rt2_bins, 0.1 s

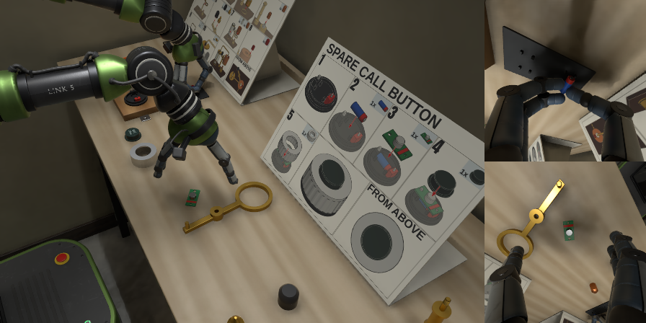R 457 -336 73, -2 2 -100, -75 66 3, 126, tips 0 -75 146, 12 74 147, -12 74 147. L 629 -6 16, 0 -25 -97, 96 26 -7, 1, tips 0 10 130, 12 -10 131, -12 -7 130. Base. Camera 202 -907 683, 39 62 -68, 84 -54 0

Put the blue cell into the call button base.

0 128 128 128 128 128 128 0 128 128 128 128 128 128 128 128 128 128 128 130 128 128 133 254 128 128 128 128 128 128 128 128 128 128 128 128
